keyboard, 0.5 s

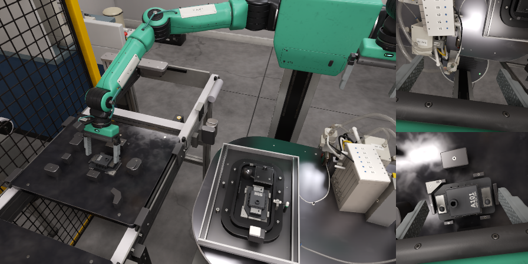R -348 734 630, -12 93 -35, -95 0 33, 105. L 441 416 585, 0 100 0, -95 0 32, 110. Camera 1681, 0 70 71, 100 1 0

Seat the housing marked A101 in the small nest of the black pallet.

R> d11 r70 w33
